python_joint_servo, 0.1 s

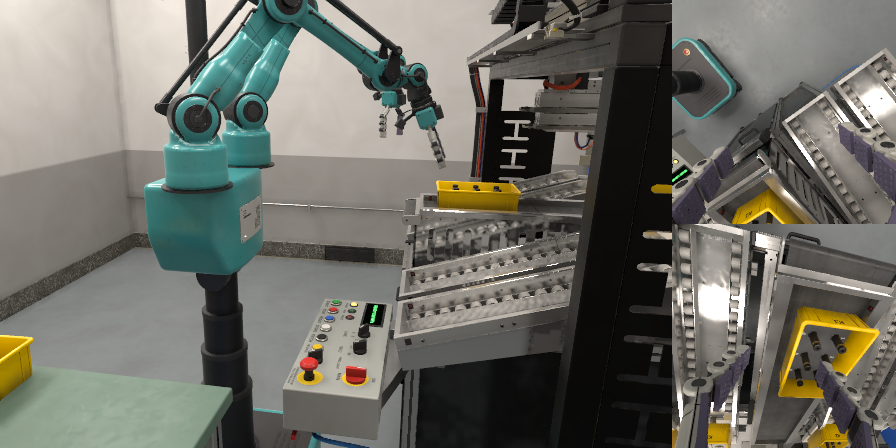R joints -35 40 121 -6 67 37, 630 206 1195, 37 14 -92, 0 99 15, 80. L joints 43 32 117 0 90 -68, 457 577 1221, 0 -1 -100, 42 91 0, 116. Torso joints 380. Camera 573 -1308 1404, -16 95 -27, 99 17 1
right.servo_j([-0.604, 0.697, 2.106, -0.104, 1.170, 0.652])
right.gripper.move(0.080)
left.servo_j([0.755, 0.560, 2.037, 0.006, 1.570, -1.188])
left.gripper.move(0.116)
torso.move(0.380)

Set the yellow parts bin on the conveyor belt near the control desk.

right.servo_j([-0.602, 0.695, 2.107, -0.103, 1.170, 0.650])
